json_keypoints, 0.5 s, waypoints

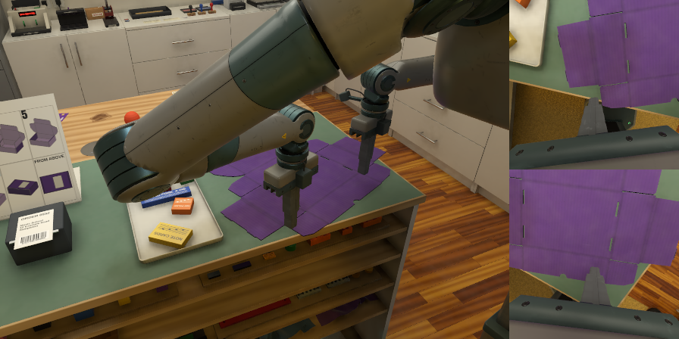R 438 -116 46, -2 6 -100, 19 -98 -7, 0. L 377 185 45, 0 0 -100, 19 -98 0, 0. Base. Camera -184 626 662, 71 -44 -55, -54 -84 -3
{"right": {"points": [440.5, -123.1, 166.0, 436.4, -105.7, 46.9, 440.1, -125.3, 45.6]}, "left": {"points": [377.9, 185.3, 165.2, 379.3, 175.6, 45.2, 375.5, 195.3, 45.2]}, "base": [0.0, 0.0, 0.000]}

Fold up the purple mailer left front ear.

{"right": {"points": [437.9, -125.0, 131.8, 434.2, -106.9, 12.8, 437.9, -126.5, 11.4]}, "left": {"points": [374.2, 185.4, 133.3, 376.1, 175.9, 13.3, 372.3, 195.5, 13.4]}, "base": [-0.1, 0.2, 0.000]}
